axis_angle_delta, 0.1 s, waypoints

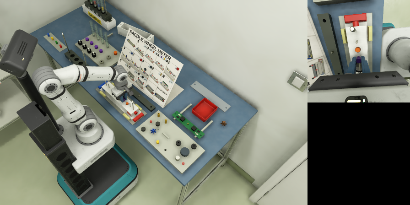R 303 -45 51, 0 0 -100, -100 0 0, 15. Base. Camera -207 -819 1356, 39 40 -83, 72 -69 0

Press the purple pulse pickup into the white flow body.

position: 0.0 0.0 -0.4; rotation: -0.52 -0.23 -0.82 0.3; gripper: 0.9
base: 0.0 0.0 0.0
